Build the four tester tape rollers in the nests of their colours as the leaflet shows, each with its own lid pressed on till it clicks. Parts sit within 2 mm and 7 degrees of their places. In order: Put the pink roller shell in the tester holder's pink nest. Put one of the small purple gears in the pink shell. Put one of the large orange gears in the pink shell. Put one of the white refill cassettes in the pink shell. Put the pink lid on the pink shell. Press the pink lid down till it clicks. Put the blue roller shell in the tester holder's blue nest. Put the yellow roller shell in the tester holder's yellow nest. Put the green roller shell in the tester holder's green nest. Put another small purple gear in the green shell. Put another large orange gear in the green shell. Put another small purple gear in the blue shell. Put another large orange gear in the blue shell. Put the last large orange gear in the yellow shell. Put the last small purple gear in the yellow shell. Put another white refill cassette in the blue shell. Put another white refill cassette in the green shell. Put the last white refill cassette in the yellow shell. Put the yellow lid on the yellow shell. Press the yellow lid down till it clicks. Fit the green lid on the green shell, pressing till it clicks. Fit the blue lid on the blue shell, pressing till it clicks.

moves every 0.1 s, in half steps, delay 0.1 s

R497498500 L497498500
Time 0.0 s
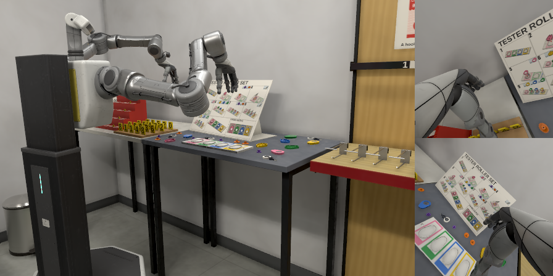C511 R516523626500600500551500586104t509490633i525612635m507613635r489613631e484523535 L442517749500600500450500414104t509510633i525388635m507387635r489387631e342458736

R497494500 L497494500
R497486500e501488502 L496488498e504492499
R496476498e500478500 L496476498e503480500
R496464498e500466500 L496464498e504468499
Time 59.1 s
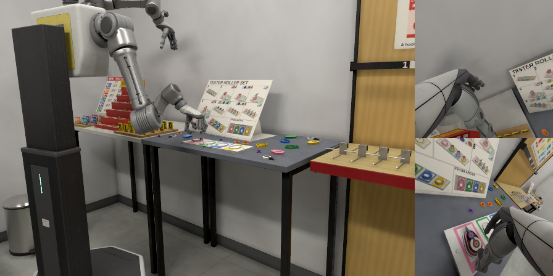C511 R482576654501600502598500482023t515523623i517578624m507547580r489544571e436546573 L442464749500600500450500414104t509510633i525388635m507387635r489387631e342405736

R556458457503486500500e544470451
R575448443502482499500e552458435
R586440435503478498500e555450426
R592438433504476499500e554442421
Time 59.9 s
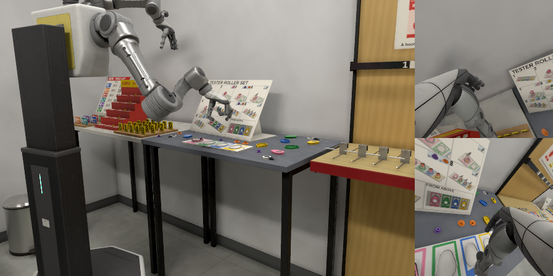C511 R513556633499600506600501509032t514518624i516584625m507547580r489544571e455527548 L442464749500600500450500414104t509510633i525388635m507387635r489387631e342405736

R599444443503474498500
R597464443503476498500
R590490440503478500500
R585526436503480500500
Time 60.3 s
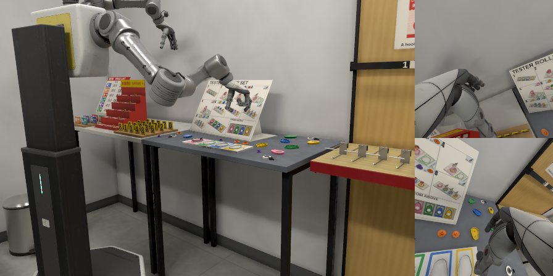C511 R534545622497600508596500527032t514518624i516584625m507547580r489544571e462513537 L442464749500600500450500414104t509510633i525388635m507387635r489387631e342405736

R580554433503482498500
R576574431503484498500
R573582430502484499500
R571586431502484499500
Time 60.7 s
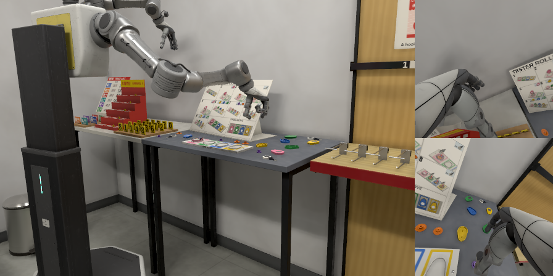C511 R551554609495599509591501541032t514518624i516584625m507547580r489544571e465507534 L442464749500600500450500414104t509510633i525388635m507387635r489387631e342405736

R567586432502486499500
R558580441502488499500
R546570452502490499500
R527556468
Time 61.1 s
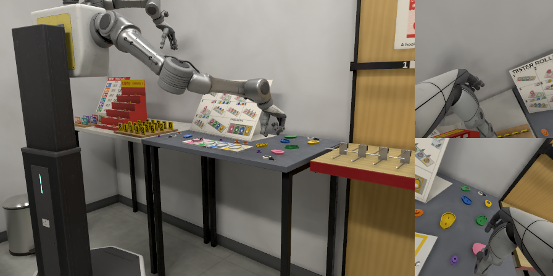C511 R566571596494599510586500551032t514518624i516584625m507547580r489544571e470504538 L442464749500600500450500414104t509510633i525388635m507387635r489387631e342405736

R512542482499498498500
R501528492
R498514497
hold
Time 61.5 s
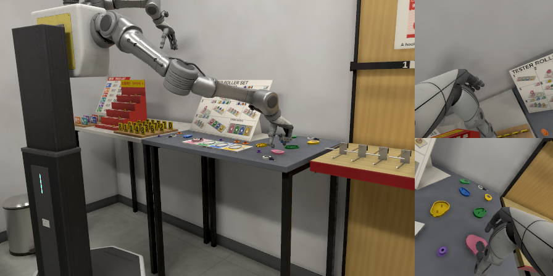C511 R571581592494599511585500553032t514518624i516584625m507547580r489544571e473506543 L442464749500600500450500414104t509510633i525388635m507387635r489387631e342405736

hold
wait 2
R497498500
hold
hold
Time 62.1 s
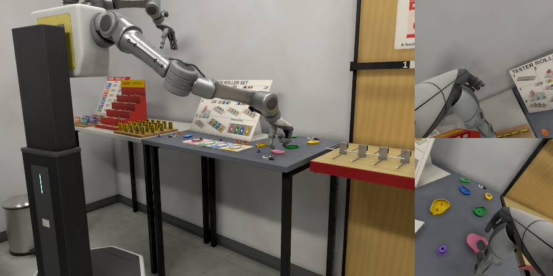C511 R570582592494599510585500553032t514518624i516584625m507547580r489544571e473506543 L442464749500600500450500414104t509510633i525388635m507387635r489387631e342405736

R494506505
R491514509500502500500
R488520511
R490518510
R492516506
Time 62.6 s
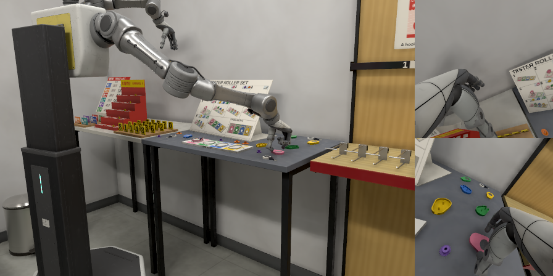C511 R569585593494599510585500552032t514518624i516584625m507547580r489544571e473508544 L442464749500600500450500414104t509510633i525388635m507387635r489387631e342405736

R496514501
R497510500
hold
hold
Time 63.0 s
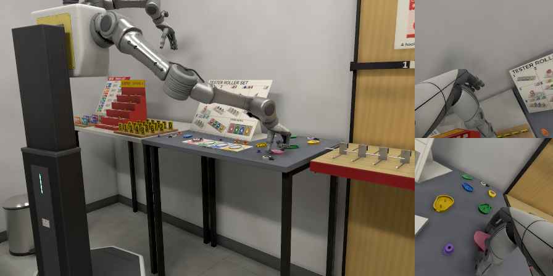C511 R569588594494599510585500552032t514517623i516584625m507547580r489544571e472510546 L442464749500600500450500414104t509510633i525388635m507387635r489387631e342405736

R497504500t500501500
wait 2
Rt500503499i500498499
Rt501505499i501495499
hold
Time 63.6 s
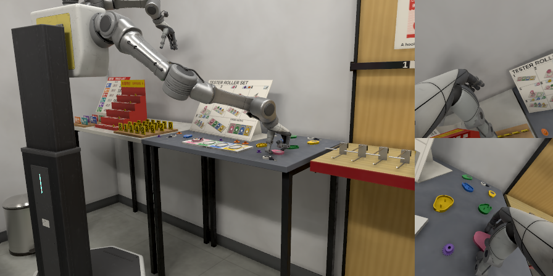C511 R569588594494599510585500552031t514518623i516583624m507547580r489544571e473510546 L442464749500600500450500414104t509510633i525388635m507387635r489387631e342405736

Rt501504500i501495500
Ri500495500
hold
Rt500503500i500496500
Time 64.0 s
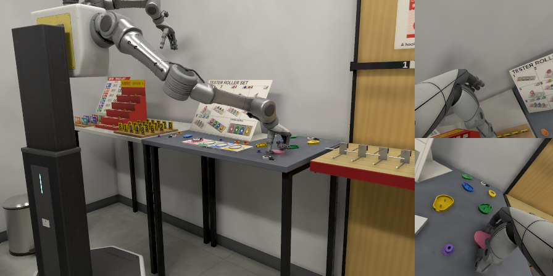C511 R569588594494599511585500552024t515522622i517578623m507547580r489544571e473510546 L442464749500600500450500414104t509510633i525388635m507387635r489387631e342405736

Rt500501500i500499500
R496496501t500505499i501496499m500500498r500500498
R494492499t500508499i501492498m500500496r500500497
R497482500t500508499r500500497
